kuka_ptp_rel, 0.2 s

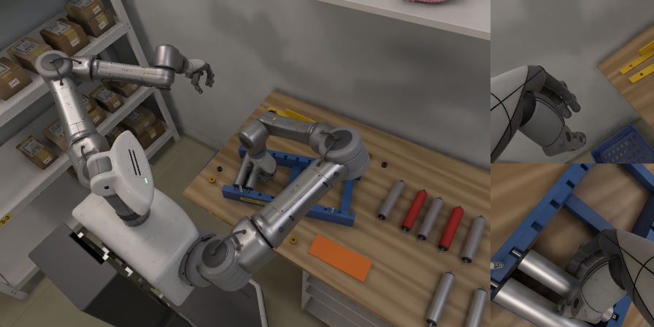R joints 98 40 -98 105 -84 71 -27, 482 -6 58, -17 50 -85, 27 -80 -53, 41, tips 14 22 134, 25 79 135, 7 80 135, -11 43 71. L joints 102 87 -101 127 68 -56 70, 621 323 222, 0 0 -100, -100 0 0, 30, tips 15 -27 134, 26 -74 135, 7 -74 135, -11 -43 71. Torso joints 631. Base. Camera -41 -505 1103, 41 43 -80, 59 -80 -12

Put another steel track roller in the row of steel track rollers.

R: GRIP(33.8)
R: SET_thumb({thumb_x 1.1, thumb_y 4.3, thumb_z 0.0})
R: SET_index({index_x -0.5, index_y -4.7, index_z 0.0})
R: SET_middle({middle_x -0.5, middle_y -5.6, middle_z -0.1})
L: GRIP(30.9)
